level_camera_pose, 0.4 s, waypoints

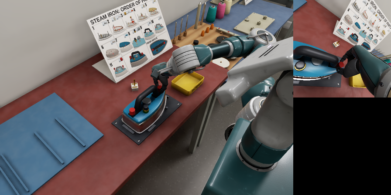R 52 604 631, 0 100 0, -54 0 84, 10, tips 16 29 125, 15 62 125, 6 45 63, -10 43 56, -22 42 51. Base. Camera 707, 0 72 69, 100 0 0
R513651408500600500446500584010t500500500i500500500m500500500r500500500l500500500 B500500500

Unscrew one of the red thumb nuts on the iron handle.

R513651408500600500446500584004t499504500i500501500m500499512r500498510l500497508
